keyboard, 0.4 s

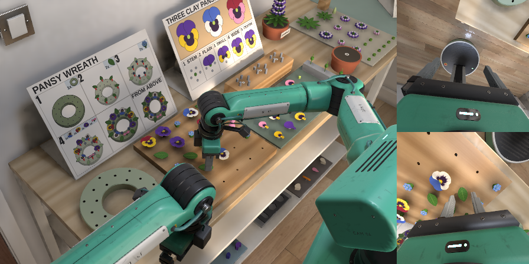R 69 953 803, -1 100 0, 3 0 -100, 40. L 9 787 420, 1 100 -1, 53 0 85, 110. Base. Camera 1019, 3 72 69, 100 -4 0

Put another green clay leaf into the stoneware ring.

R> a1 f22
